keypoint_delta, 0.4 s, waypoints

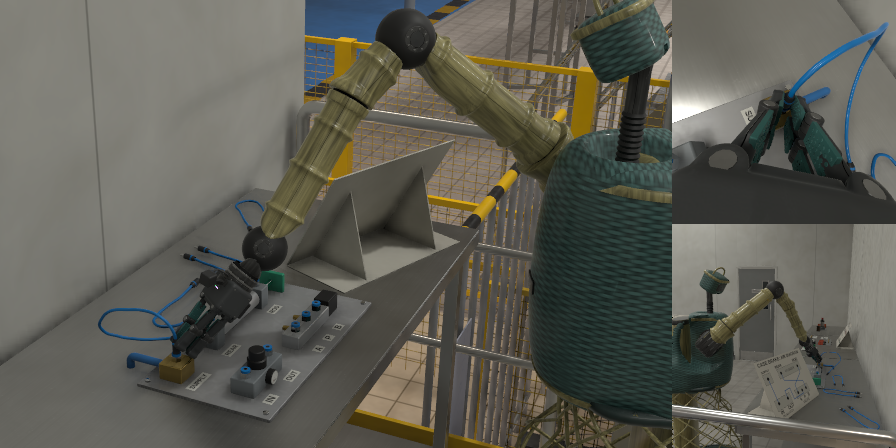R -255 960 1645, -62 72 -31, -45 0 89, 13. Base. Camera 1036, 1 40 92, 100 -3 0

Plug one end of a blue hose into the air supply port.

R499499500507500488496500512 B500500500
